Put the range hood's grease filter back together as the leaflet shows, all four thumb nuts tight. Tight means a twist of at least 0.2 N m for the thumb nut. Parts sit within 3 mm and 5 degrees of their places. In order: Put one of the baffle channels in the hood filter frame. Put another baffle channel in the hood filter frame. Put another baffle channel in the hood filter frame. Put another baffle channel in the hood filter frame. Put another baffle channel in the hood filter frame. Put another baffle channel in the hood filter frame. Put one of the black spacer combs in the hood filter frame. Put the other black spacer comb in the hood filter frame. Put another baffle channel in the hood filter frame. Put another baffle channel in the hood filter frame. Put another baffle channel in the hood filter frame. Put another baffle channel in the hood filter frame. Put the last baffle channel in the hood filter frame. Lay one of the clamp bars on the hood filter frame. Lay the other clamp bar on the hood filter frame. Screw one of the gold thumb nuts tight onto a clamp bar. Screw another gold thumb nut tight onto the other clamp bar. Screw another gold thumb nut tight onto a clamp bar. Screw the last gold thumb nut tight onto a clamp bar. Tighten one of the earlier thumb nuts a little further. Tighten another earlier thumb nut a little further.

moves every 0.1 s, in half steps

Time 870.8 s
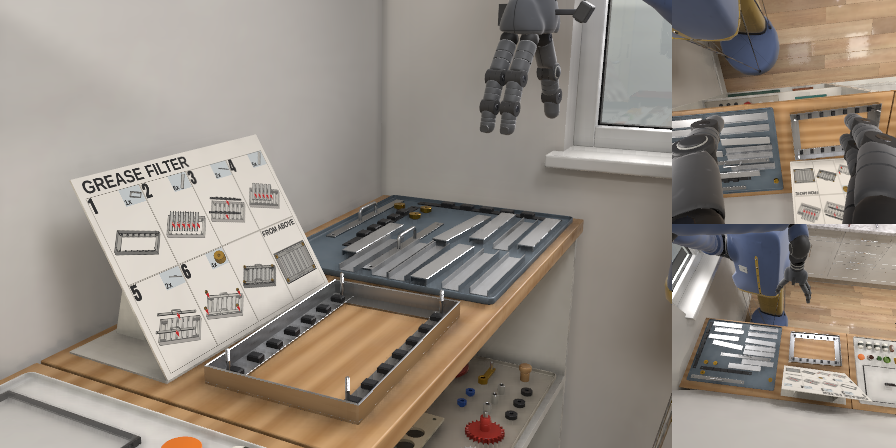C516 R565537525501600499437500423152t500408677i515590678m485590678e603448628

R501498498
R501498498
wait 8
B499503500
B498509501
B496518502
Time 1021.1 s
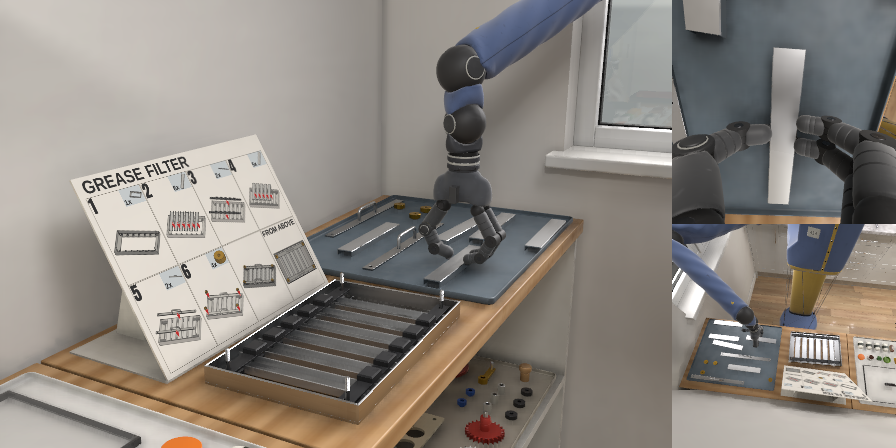C516 R554617593500600500585500448026t500474658i515523660m485523660e636477639

R489440481500494500500t500505498i500496499m500495498e493466497
R474432455500484500500t500506497i500495498m500494498e468458493
R456440433500474500500
R445462417502466499500t500508496i500495498m500493497
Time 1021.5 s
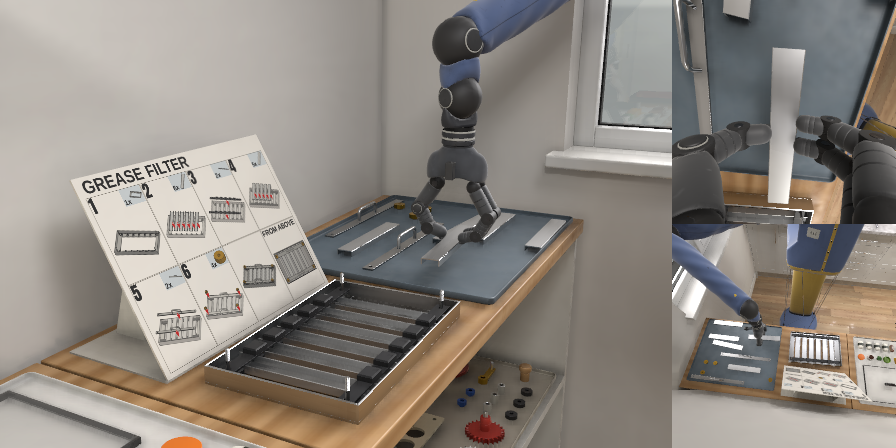C516 R549603585499600500591501458026t500474659i515523660m485523660e630469637

R443484413501464497500
R444492415499464498500e406492470
R449494419500464500500
R450494420500462500500
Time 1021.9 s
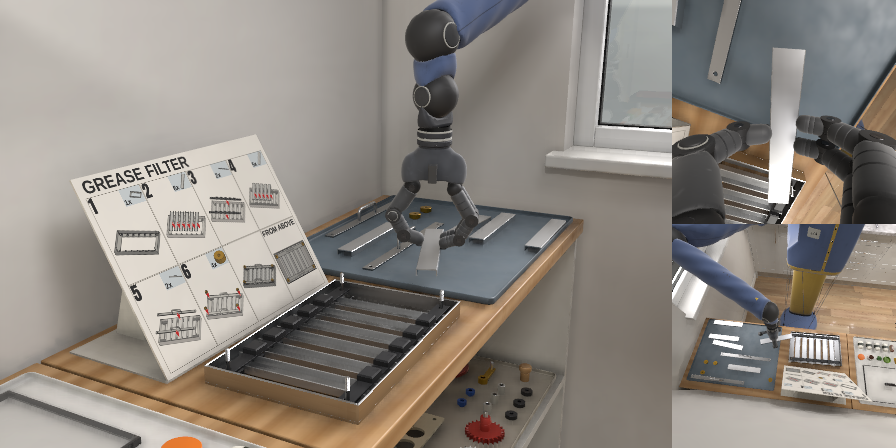C516 R538602569500600500598500481026t500474659i515523660m485523660e608467630

R452498424498462501500
R453498425498464501500e425498462
R453496425500464500500e427498461
R453496428500462500500e431500460
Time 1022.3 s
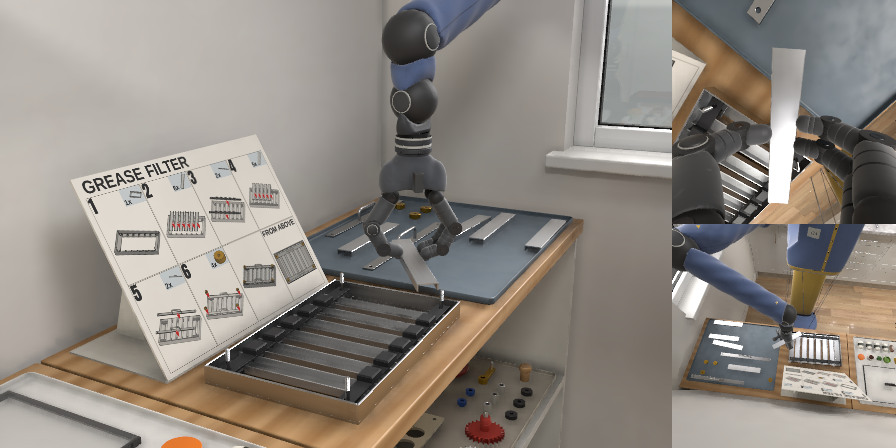C516 R525601551500600500599500513026t500474659i515523660m485523660e590466621

R454498430500462500500e432502457
R454496430499464503500e435496455
R456498429499464503500e439500454
R456496429500464500500
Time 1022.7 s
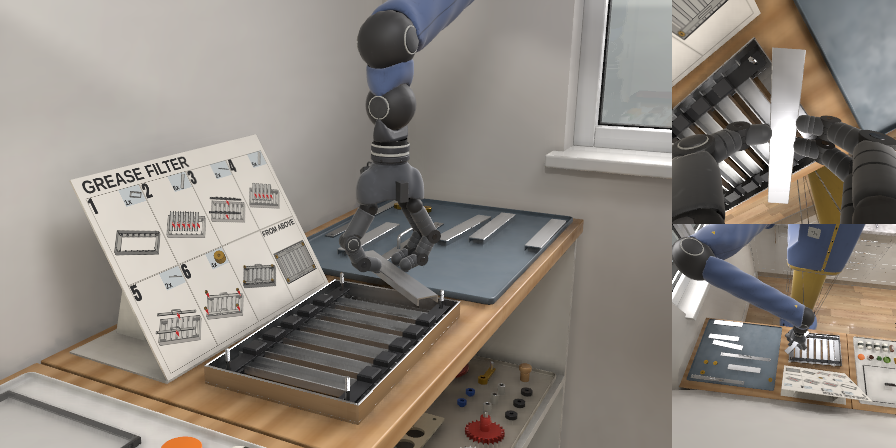C516 R516602537500600500593500538026t500474659i515523660m485523660e574466610

R453496425500464500500
R449496423498462501500
R451498422500462500500
R447496420501464502500e434496429
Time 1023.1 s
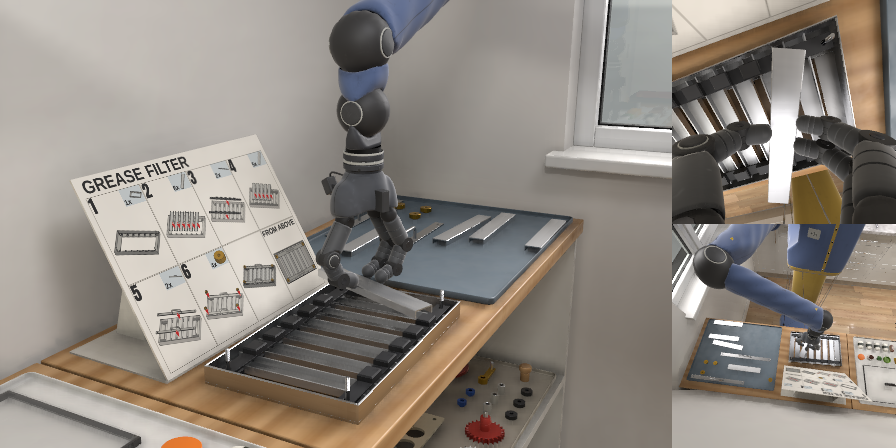C516 R504601519501600500576500565026t500474659i515523660m485523660e560466597

R444496415499464503500e435496423
R444498412498466501500
R443500411500468500500
R441502412501470502500
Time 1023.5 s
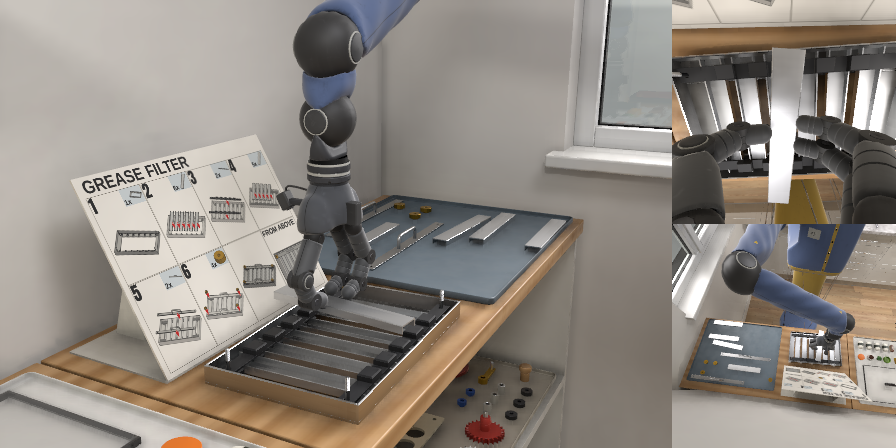C516 R493601503500600500558500581026t500474659i515523660m485523660e545465579

R450508420498480501500
R459514434498492501500
R471518454
R487524477
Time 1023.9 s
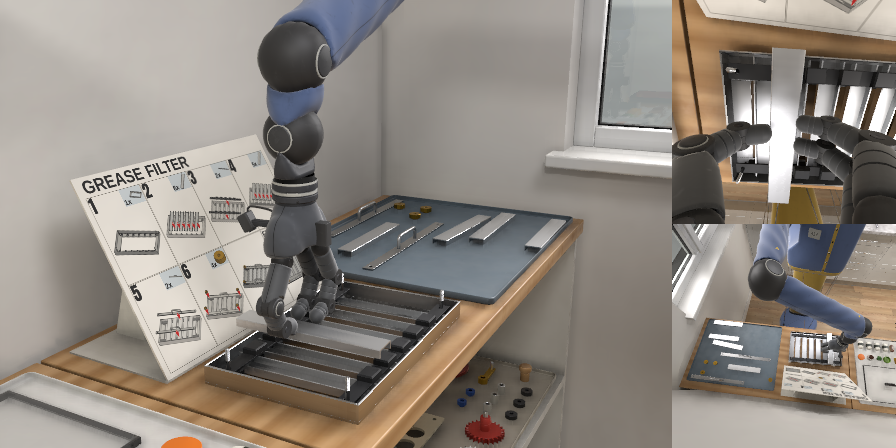C516 R481605486501600500548500588026t500474659i515523660m485523660e536469565

R499520491
hold
hold
hold
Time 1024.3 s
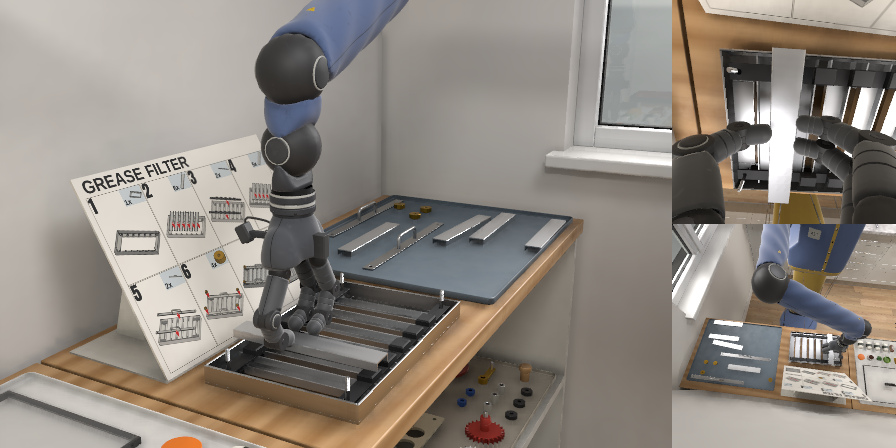C516 R481608485500600500548500588026t500474659i515523660m485523660e536471564

R501498497
R501500497
R503502498
R503504498500498500500
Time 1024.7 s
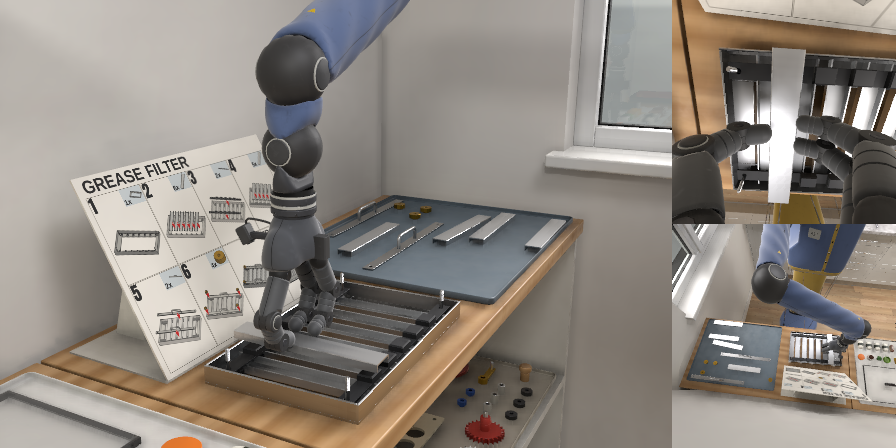C516 R481608485500600499548501588026t500474659i515523660m485523660e536471565

R503508498
R502508496
R501508497
R501508497
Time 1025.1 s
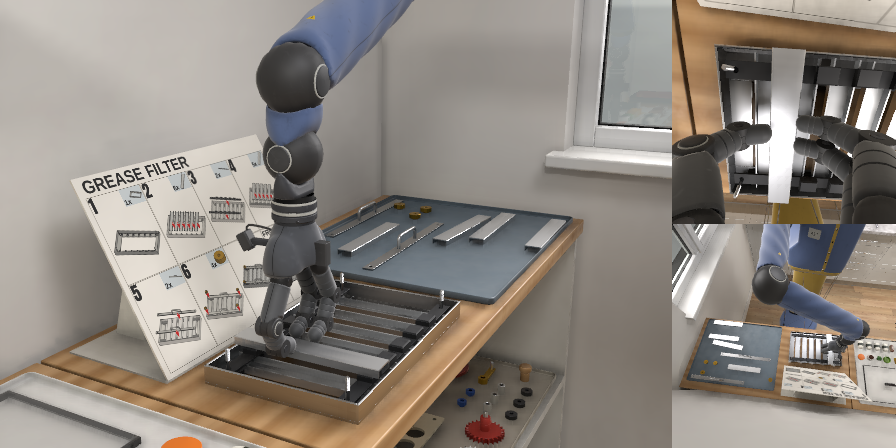C516 R481611485500600499547500588026t500474659i515523660m485523660e536473564

R502508496
R502508496
R501508497
R501506497
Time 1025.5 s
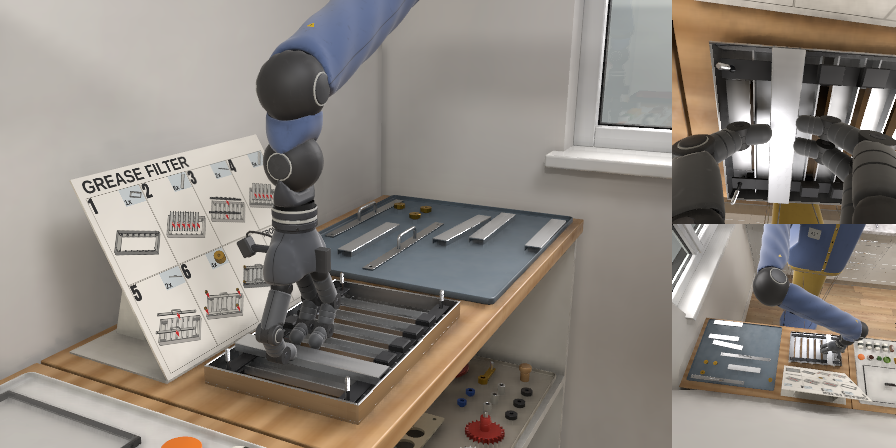C516 R482613485500600499547501588026t500474659i515523660m485523660e535474564

R501506497
R501506497
R501498497
hold
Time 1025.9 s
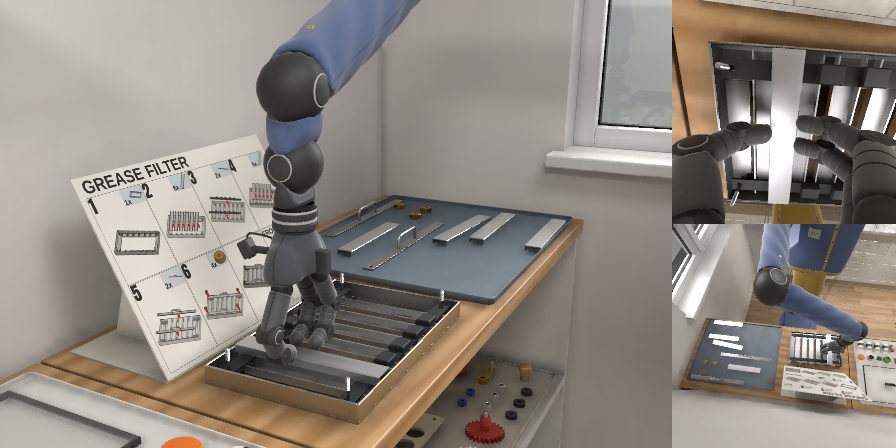C516 R482613485500600499547501588026t500474658i515523660m485523660e535475564

hold
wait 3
Rt500506497i500496499m500494498
R501496497t500502499i500499500m500498499
R501494497t500499500i500501500m500501500
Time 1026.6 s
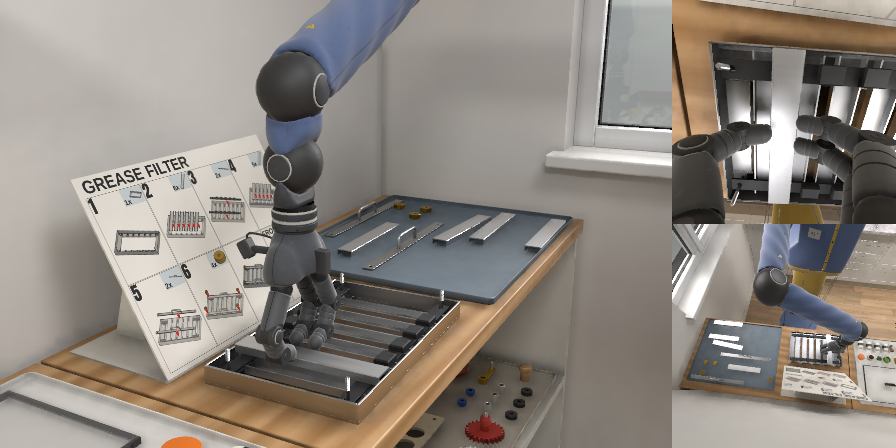C516 R481613485500600499547501588026t500474658i515523660m485523660e535475564

R501494497t500498500i500502500m500502500
R502492499
R502486499m500502500
R501468497i500501500
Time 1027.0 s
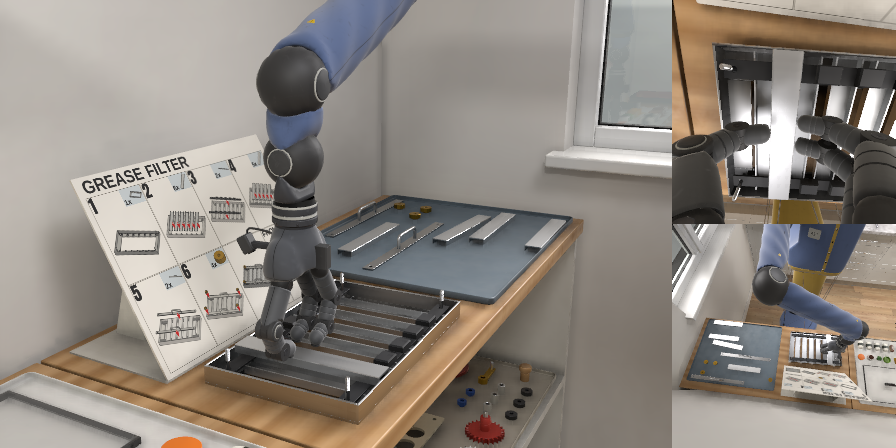C516 R481611485500600499547501588030t500473658i515525660m485525660e536474564

R501446502502502499500
R508430522502508499500
R512426545500514500500
R517440571500520500500
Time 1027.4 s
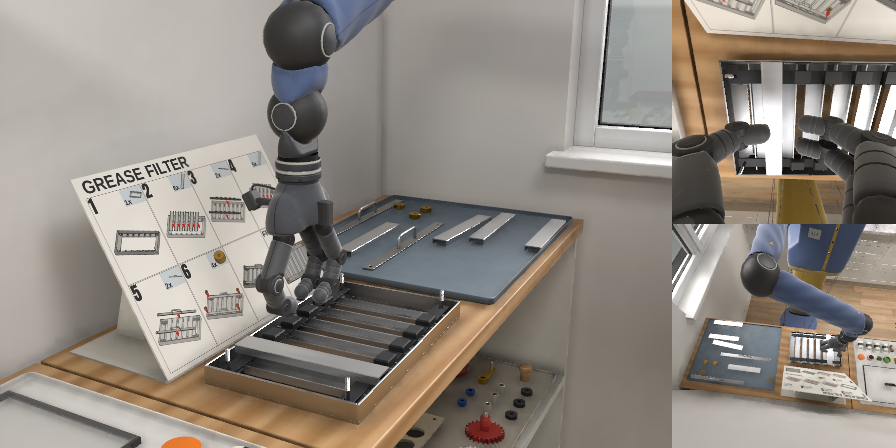C516 R483596492499600500554501584030t500472658i515525660m485525660e540465570

R522462592502524499500
R524482598499526498500
R522490602499530498500
R522496599502532499500e554498567
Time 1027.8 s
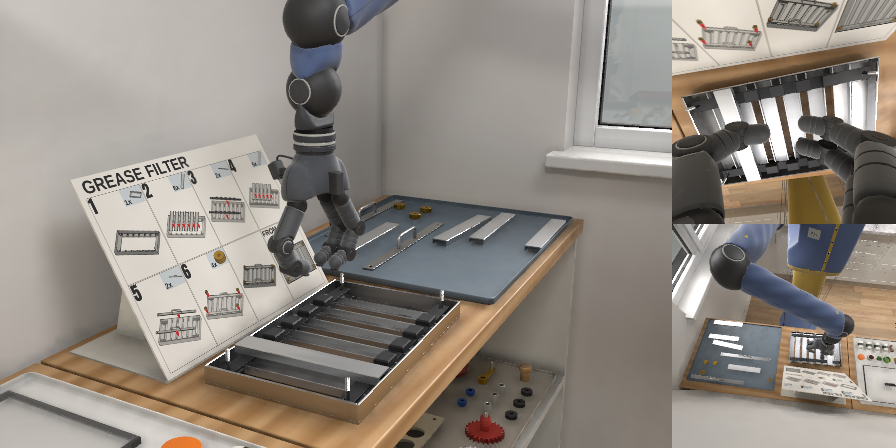C516 R487593512500600499568501573030t500472658i515525660m485525660e552462587

R524498598502532499500e557496565
R523498596502532499500
R524498598502534499500
R524498598500536500500
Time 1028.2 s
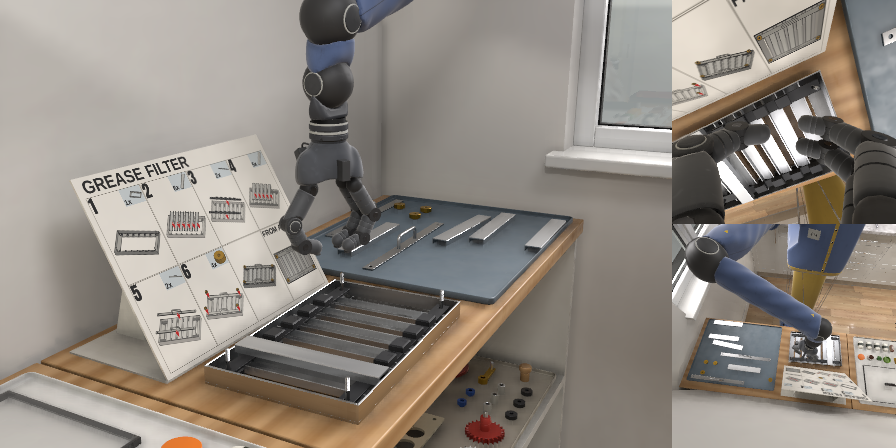C516 R492593534500600500585500553030t500472658i515525660m485526660e565462601

R525498599500536500500
R524498598502536499500
R522498595502536499500e554504543
R520498593502536499500e554500540
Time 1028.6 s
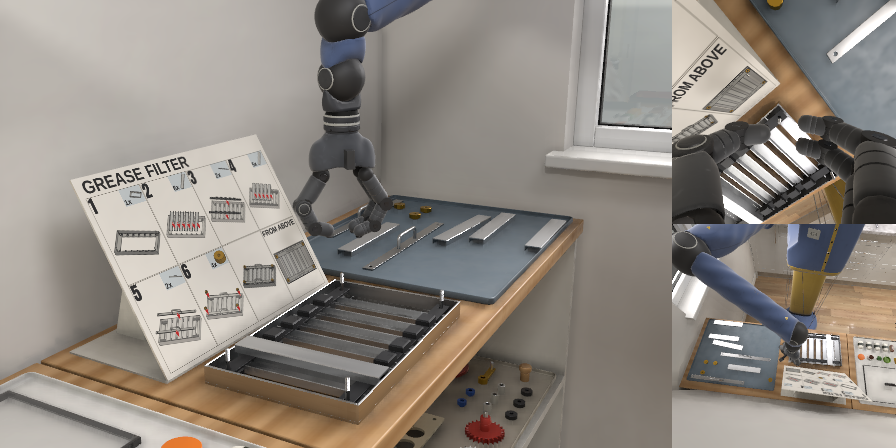C516 R498593560500600499597500524030t500472658i515525660m485526660e579463614

R522496595501536502500
R522498594501536502500
R521496597502536499500
R522498599502536499500
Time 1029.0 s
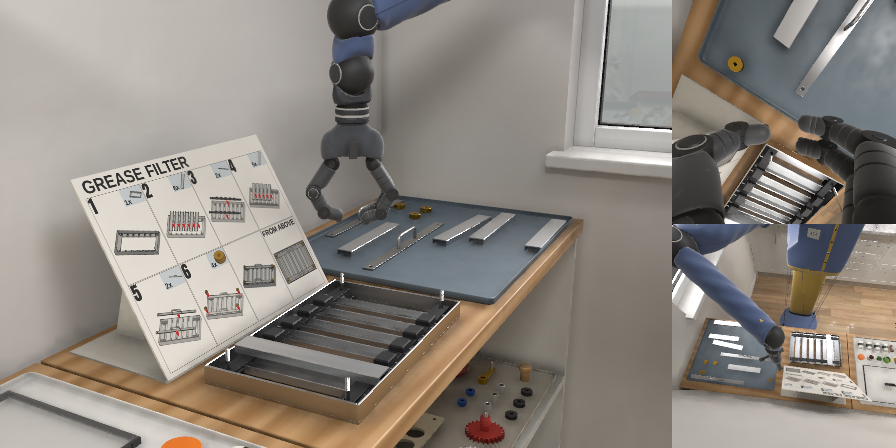C516 R502593579500600500600500500030t500472658i515525660m485526660e592464622

R524496598500536500500e554504528
R524496598500534500500
R522496599503532501500
R523498601503532501500
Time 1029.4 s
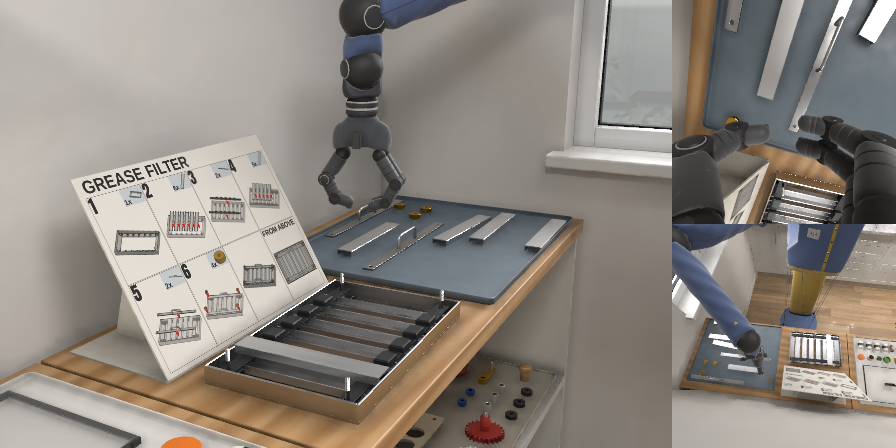C516 R508593604500600500596500471030t500472658i515525660m485526660e604465628

R523498601502530499500
R524500598502526499500
R522506595501524502500e534510513
R523518593501520502500
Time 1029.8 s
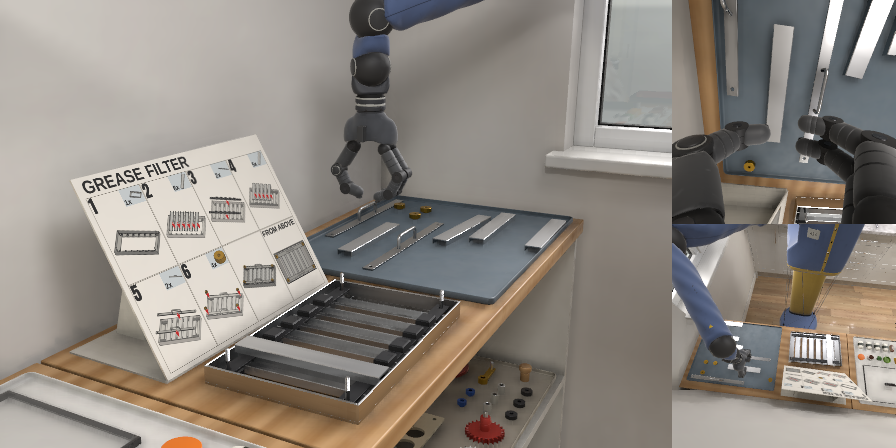C516 R513594627500600499588500452030t500472658i515525660m485526660e614467632

R521530583502514499500
R514544559502508499500
R505550528
R503542508
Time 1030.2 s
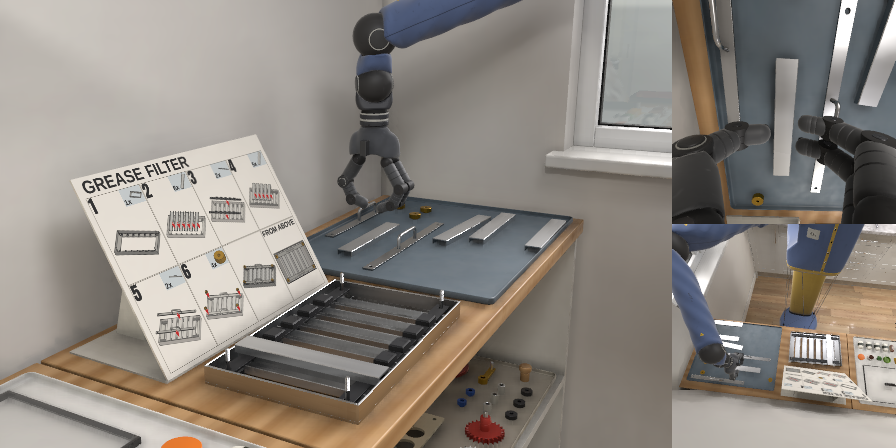C516 R516605638501600499585499448030t500472658i515525660m485526660e615473633

R503530498
R501512497
hold
hold
hold
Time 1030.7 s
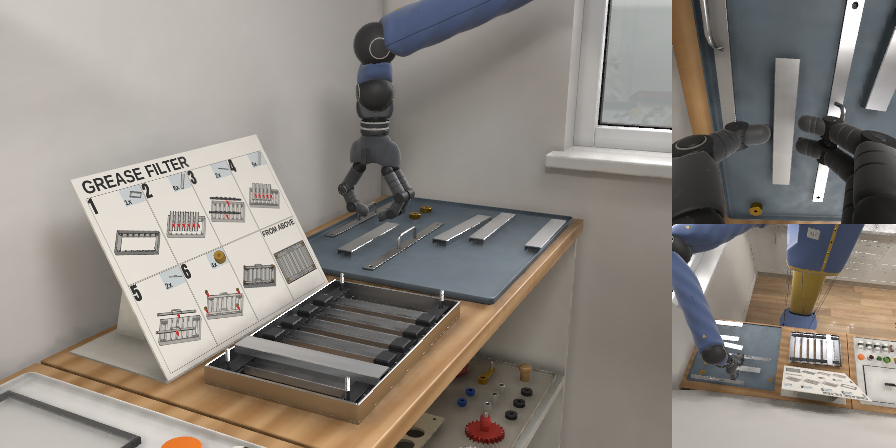C516 R516608638500600500585500448030t500472658i515525660m485526660e615475633

R500512493t500498500i500502500m500502500
R499526491500498500500
R500532493t500499500
R499530496501498502500e488516496
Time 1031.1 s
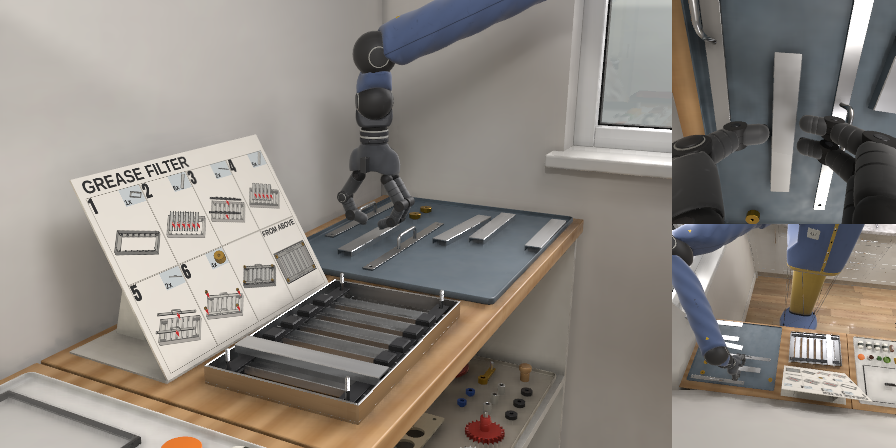C516 R516613638500600500586499449034t500471658i515527660m485527660e613478633

R501524497
R501514497
R501504497
hold
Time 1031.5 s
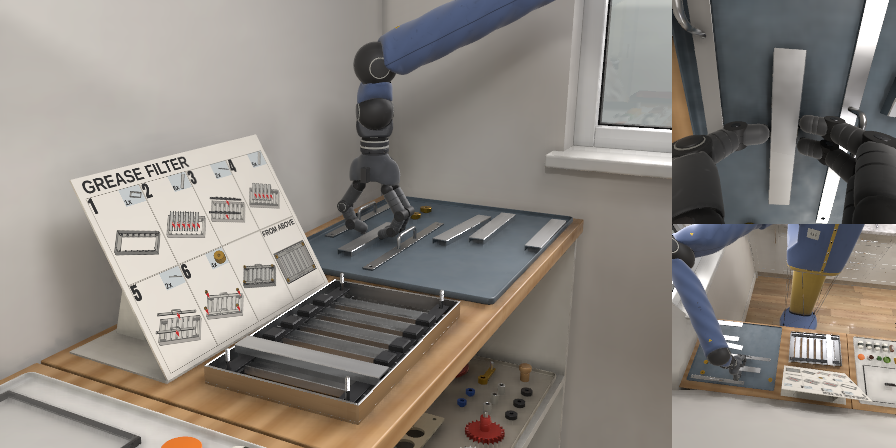C516 R515617638500600500586500449034t500471658i515527660m485527660e612480632

hold
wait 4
Rt500509501i500491500m500491500
Rt500502500i500499499m500499499
Rt500504499i500497499m500497499
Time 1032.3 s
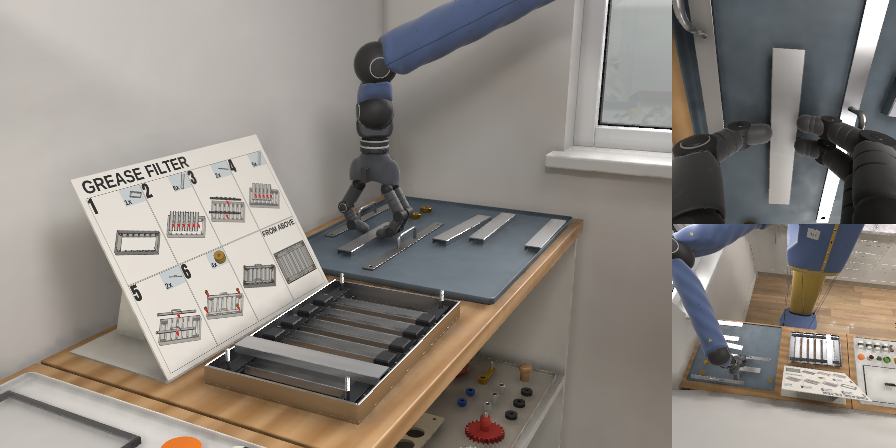C516 R515617638500600500586500449027t500474659i515524660m485524660e612479632

Rt500503498i500498499
Ri500497499m500498499
Rt500503498m500497499
R502484496t500504498i500496499m500496499
R502460496t500505498
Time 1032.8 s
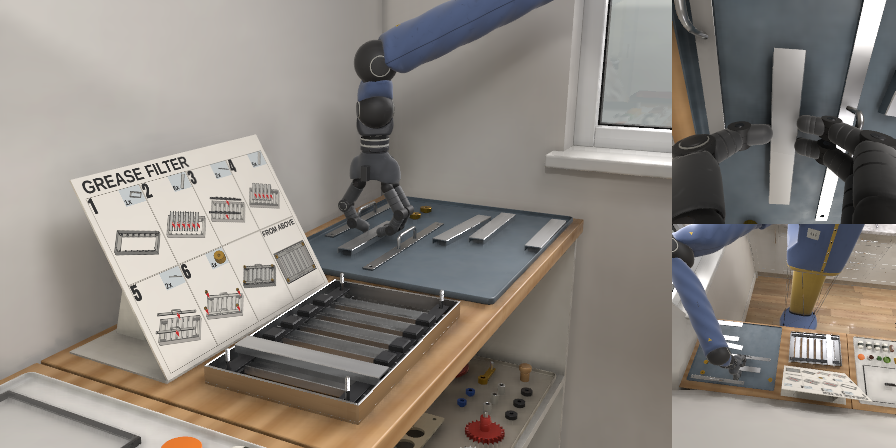C516 R516615638500600500586500449026t500475658i515524660m485524660e613479632

R500430493500496500500
R499408488500490500500t500506497i500495498m500495498
R496400476500484500500
R493406454501478497500t500507497i500493498m500494498
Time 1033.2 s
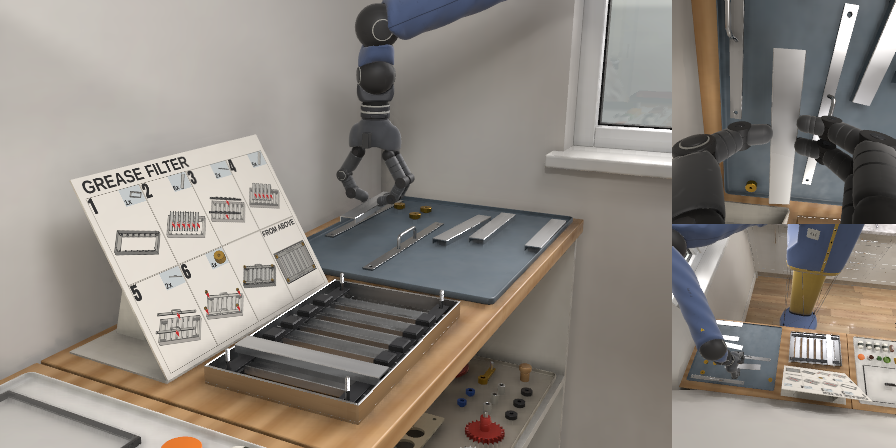C516 R515596634499600500591501457026t500475659i515524660m485524660e617470633

R487424431501474497500e480452489
R482448410499472498500
R481468399499470498500
R480484394499468498500
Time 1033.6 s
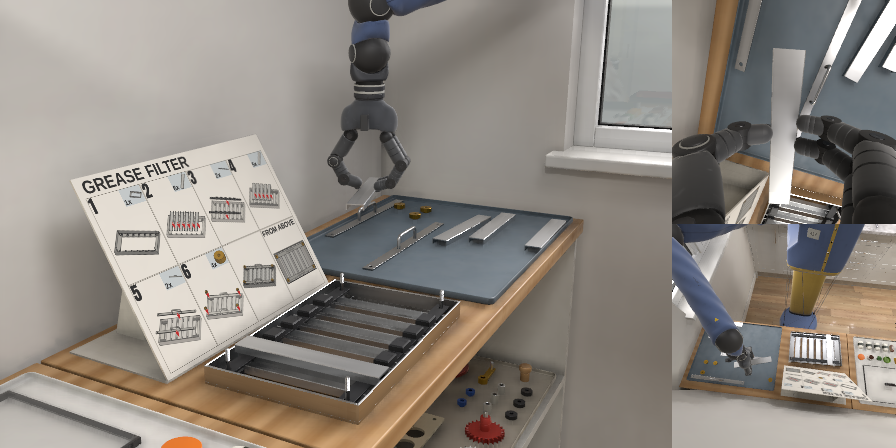C516 R511586614500600500598500479026t500475659i515524661m485524660e612461631

R479492396499468498500
R480496394500466500500e452496480
R479496393500464500500e450490476
R480496394499464498500
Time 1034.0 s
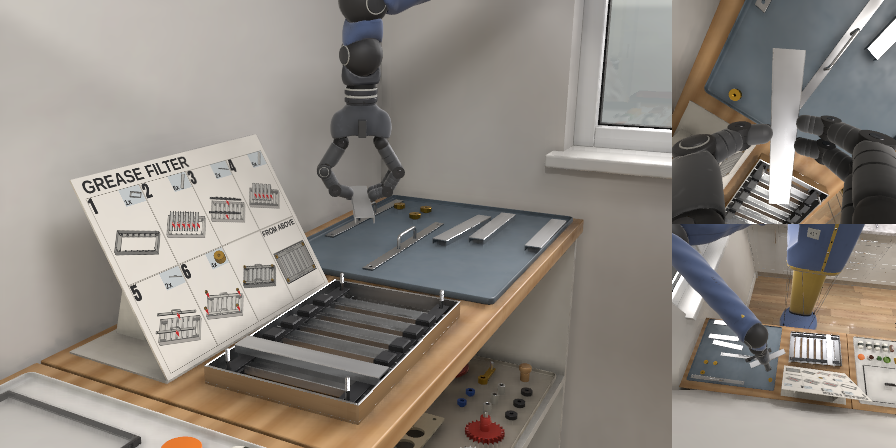C516 R507586595500600501600500501026t500475659i515523661m485523660e602459626

R482498393499464498500
R480496394498464501500
R480498394498464501500
R482498396500464500500e442496465
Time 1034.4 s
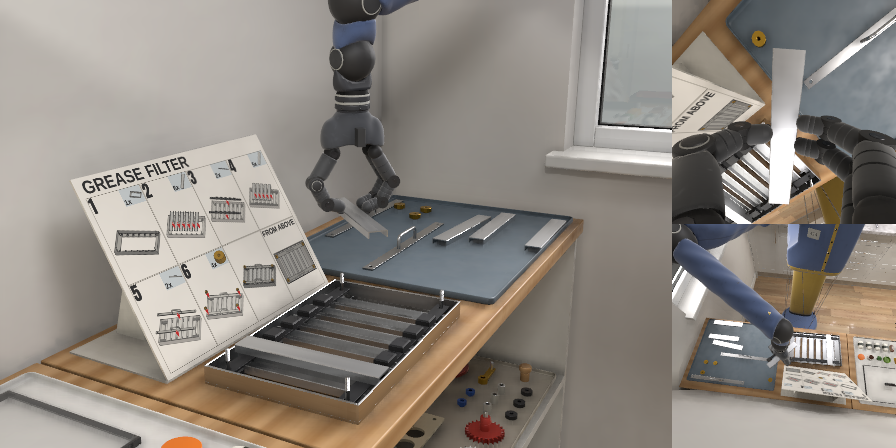C516 R502586569500600500595500532026t500475659i515523661m485523660e590458620

R482496396499464498500e437492458
R480496394499464498500e440496459
R479498393500464500500e437500454
R479496393498464501500e441500453
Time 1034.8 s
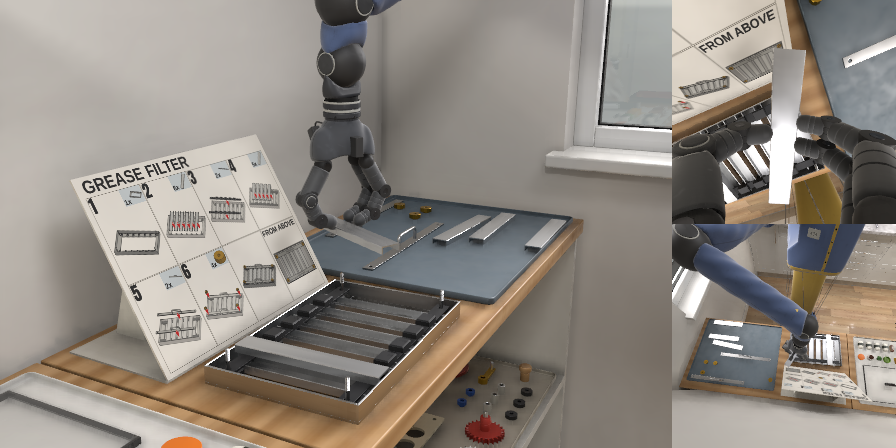C516 R497586546500600501582500557026t500475659i515523661m485523660e575456610

R479496393498466501500e440498449
R480498394500468500500
R479496396500468500500
R480500394500470500500
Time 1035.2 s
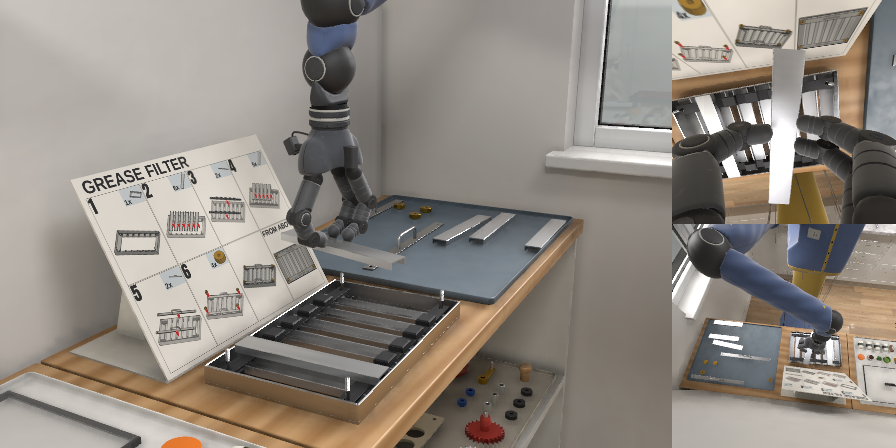C516 R492586523500600500565500576026t500475659i515523661m485523660e561455596

R482504396500474500500
R482514396498474501500
R483530405498478501500
R484552421500484500500e450534438
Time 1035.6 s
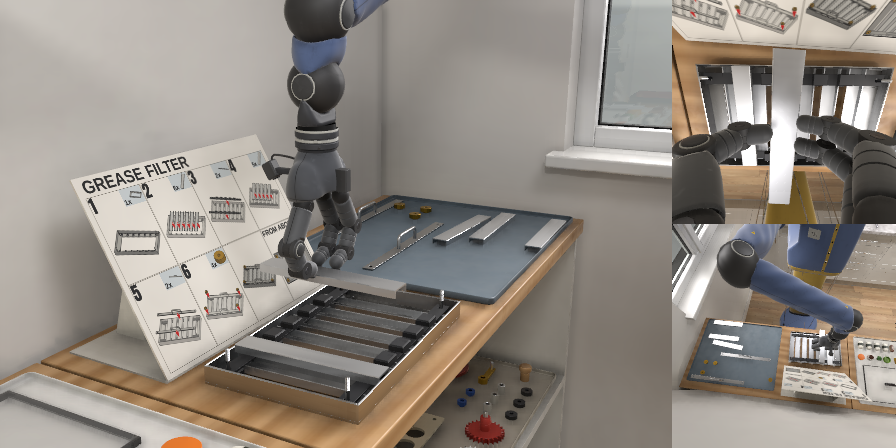C516 R489590504500600500552500585026t500475659i515523661m485523660e548459582

R490564444500488500500e462546456
R497566471e479550476
R500556490498500501500
R501540497
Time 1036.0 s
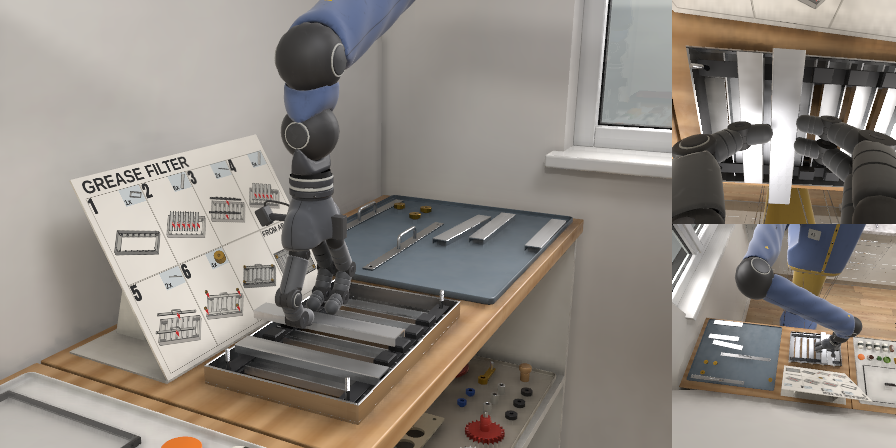C516 R487606496501600500547500588026t500475659i515523661m485523660e542468574

R500520500
R503508498
hold
hold
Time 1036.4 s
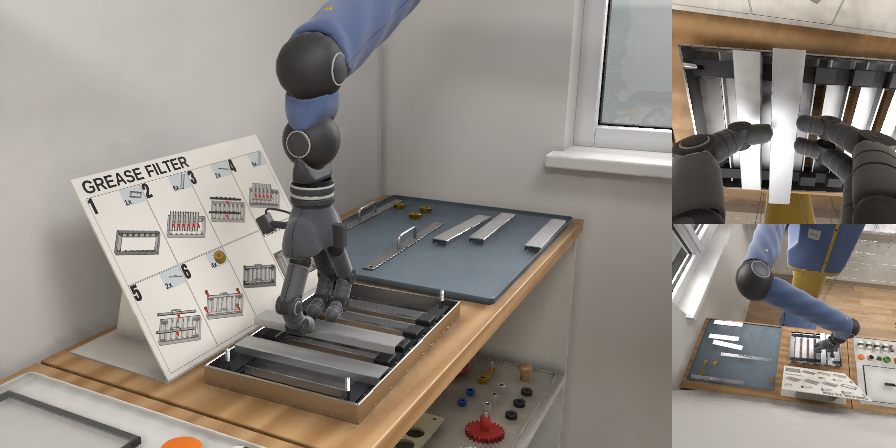C516 R487608496500600500547500588026t500475659i515523661m485523660e542470575

hold
R501500497
R502502496
R501504494
R499506496
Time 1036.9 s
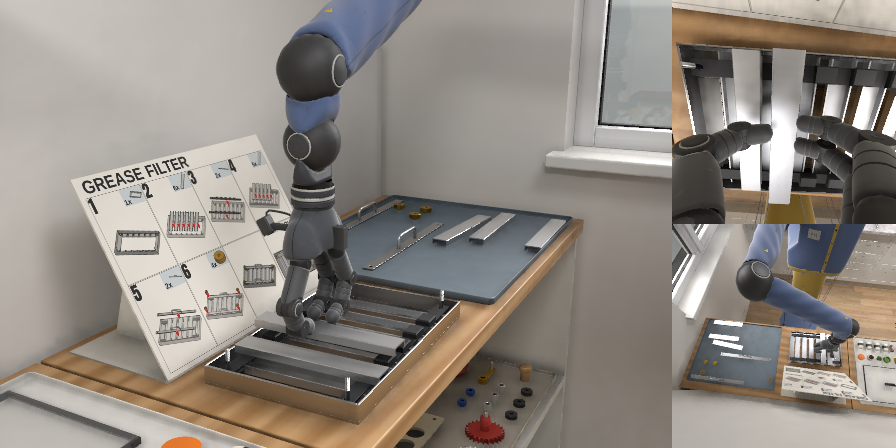C516 R487609496500600500548500588026t500475659i515523661m485523660e542471574

R501508497
R501508497
R501506497
R501506497
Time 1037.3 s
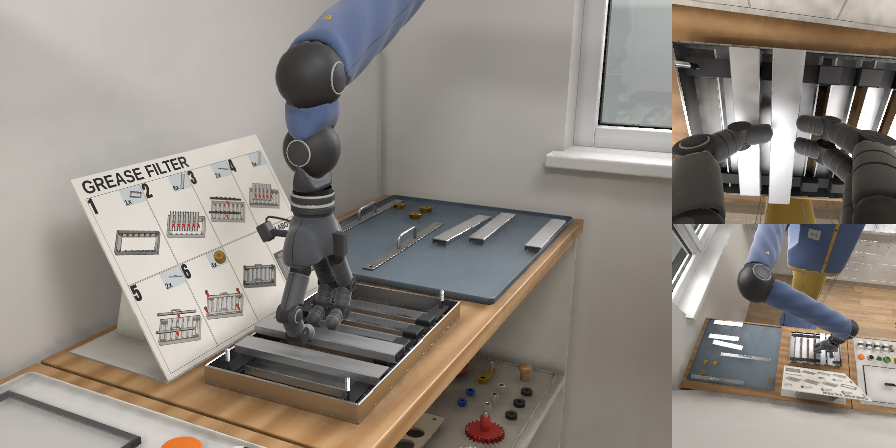C516 R487611496500600500548500588026t500475659i515523661m485523660e541472574

R501508497
R501508497
R501508497
R501508497
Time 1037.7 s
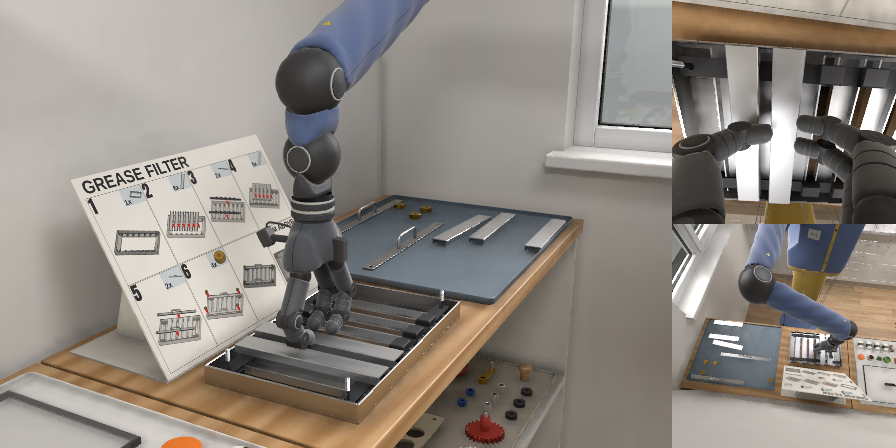C516 R487613496500600500548500588026t500475659i515524661m485523660e541474574

R501506497
R501498497
hold
hold
hold
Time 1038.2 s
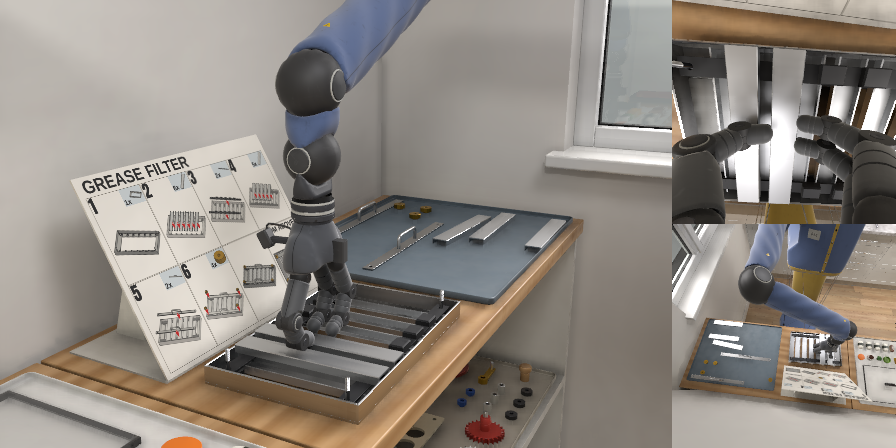C516 R487613496500600500548500588026t500475659i515524661m485524660e541474574

Ri500493496m500494497
hold
Rt500505498i500495498m500496498
R501498497t500502499i500499499m500499499
R501496497t500499500i500501500m500501500
R501494497t500497500i500503500m500503500
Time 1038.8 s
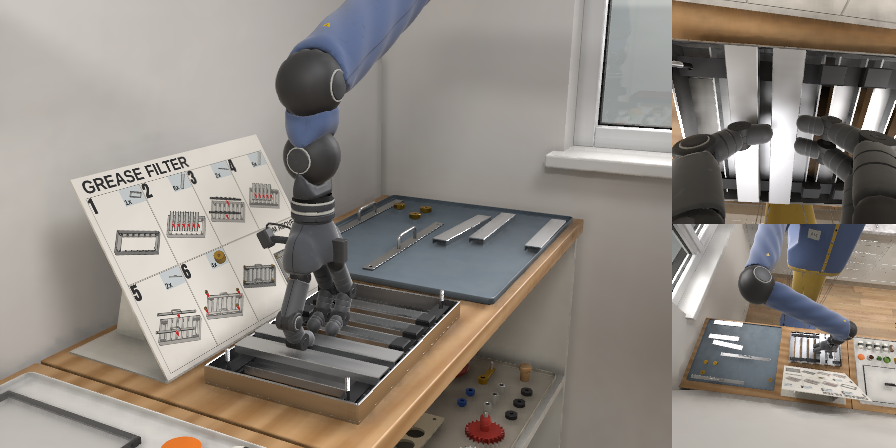C516 R487613496500600500548500588026t500475659i515524660m485524660e541474574

hold
R502492499t500498500m500501500
R504488502i500500499
R511480516i500499500
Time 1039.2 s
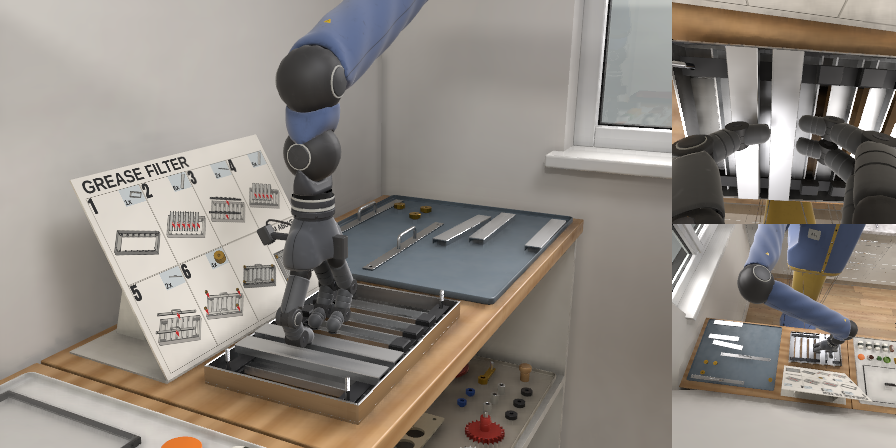C516 R487611497500600500548500588031t500473659i515526660m485526660e542473575

R519476535500502500500
R533480562500508500500
R544488584500516500500t500501500
R549494592500522500500
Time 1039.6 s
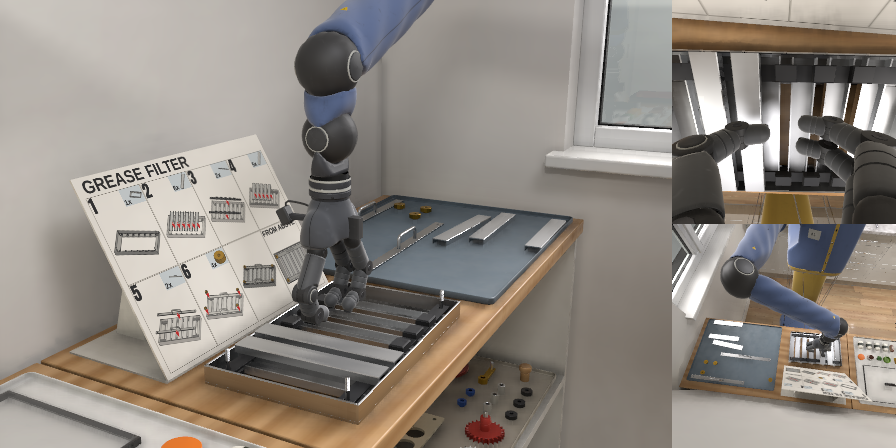C516 R494608510500600500553501585031t500472659i515525660m485526660e550470587

R549496592502526499500
R551498591502530499500e565498569
R549498588500532500500e568496567
R548498591500534500500
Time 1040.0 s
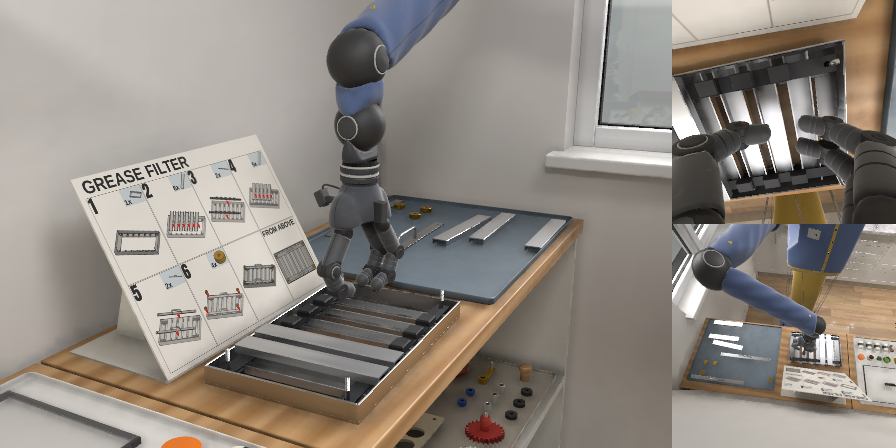C516 R505608531499600500571501571030t500473659i515525660m485526660e566469603

R548498591500534500500
R548498591501536497500
R547498589501536497500
R547498586500536500500
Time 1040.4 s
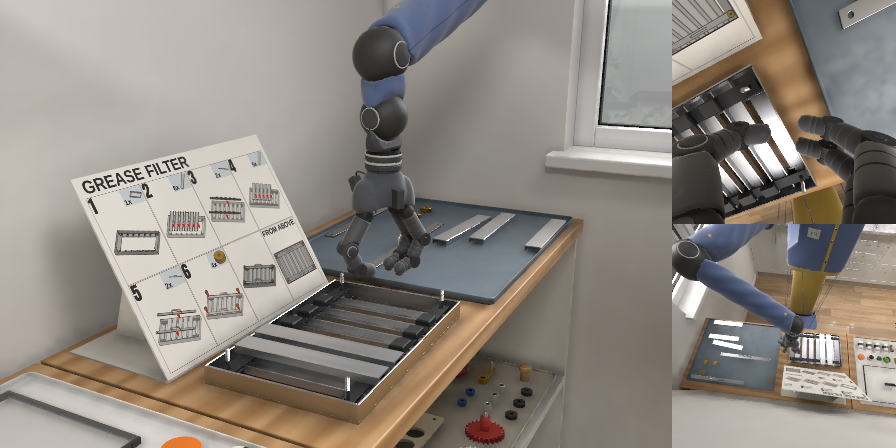C516 R516608552500600500587500549030t500473659i515525660m485526660e584470618

R546498585500536500500e582500548
R544496584502536499500
R542496583502536499500
R544496584502538499500
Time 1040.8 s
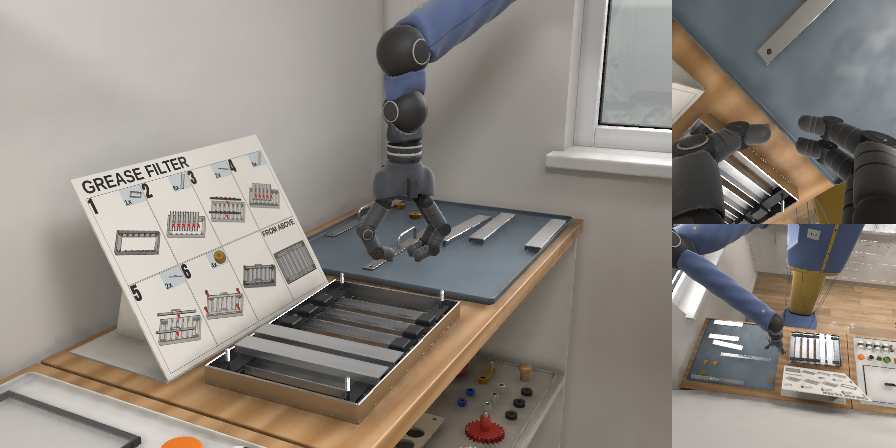C516 R526608571500600499597501523030t500473659i515525660m485526660e602470628

R546498585502538499500
R546498585500536500500e578500529
R545498586500536500500
R545496586502536499500
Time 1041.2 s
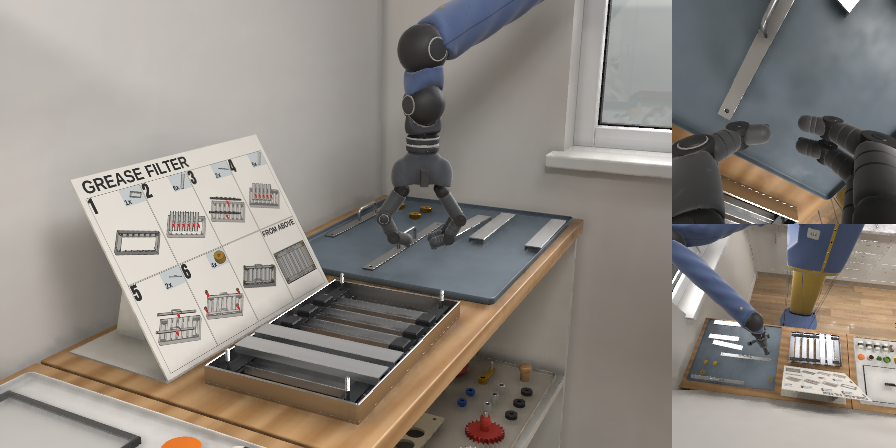C516 R534608588500600499600500498030t500473659i515525660m485526660e620470635

R549498588502536499500
R548496591500536500500
R548496591500536500500e575506514
R548496591503532501500e571500512
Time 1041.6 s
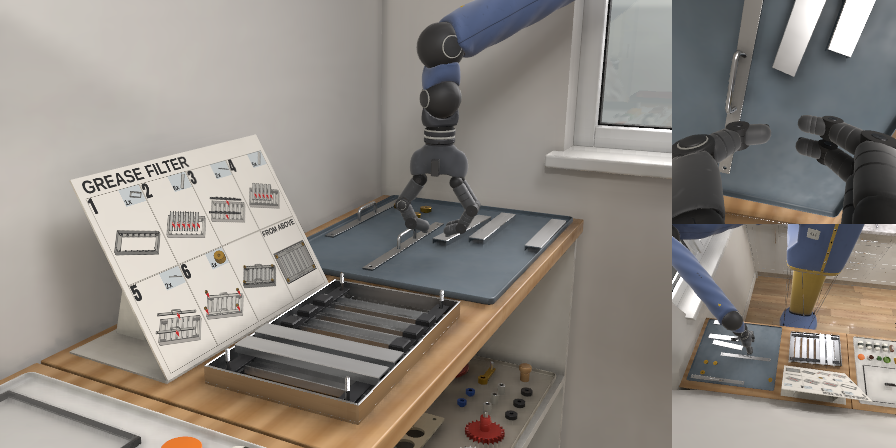C516 R546608611500600499594500467030t500473659i515525660m485526660e638471639

R549496592503530501500e566506508
R549496592502530499500e566504508
R550500590502526499500e559508505
R544494589500520500500e553504502
